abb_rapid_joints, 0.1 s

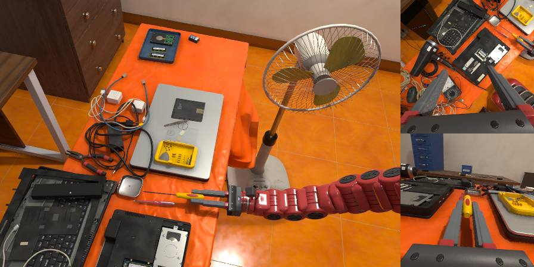R joints -41 -3 17 11 -130 -14 1, 632 -218 38, 99 12 -1, 12 -99 0, 18. L joints 55 29 -32 12 12 -38 155, 711 160 399, 33 -29 -90, -65 -76 1, 80. Torso joints 725. Camera 595 193 902, 6 -60 -80, -98 -20 7
T_ROB_R: MoveAbsJ [-41.1,-2.7,17.5,10.8,-130.1,-14.4,1.1], vmax, fine, tool0;
T_ROB_R: g_MoveTo 17.9;
T_ROB_L: MoveAbsJ [55.4,28.8,-32.2,11.9,11.8,-37.8,154.6], vmax, fine, tool0;
T_ROB_L: g_MoveTo 80.0;
Set_torso [725.2];

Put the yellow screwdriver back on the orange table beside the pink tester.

T_ROB_R: MoveAbsJ [-46.2,-1.5,16.5,7.7,-132.0,-16.4,5.4], vmax, fine, tool0;
T_ROB_R: g_MoveTo 1.2;
